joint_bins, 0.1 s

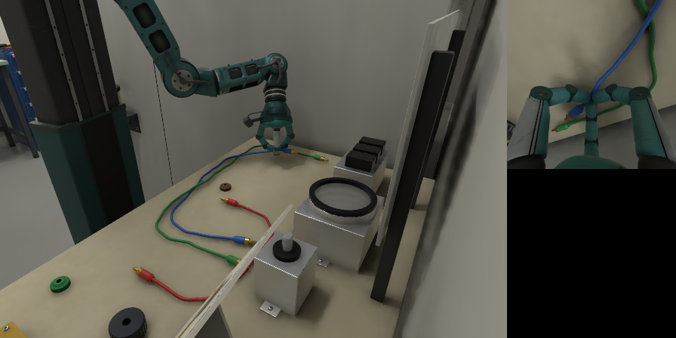R joints -44 16 82 -38 -107 -78, 394 216 26, 1 5 -100, -40 92 4, 4, tips 0 -11 136, 9 5 136, -7 4 136. Torso joints 841. Base. Camera 669 -585 429, -35 80 -48, 92 40 -1

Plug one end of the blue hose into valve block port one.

135 133 126 135 128 134 3 128 128 128 128 128 128 128 128 128 128 128 128 128
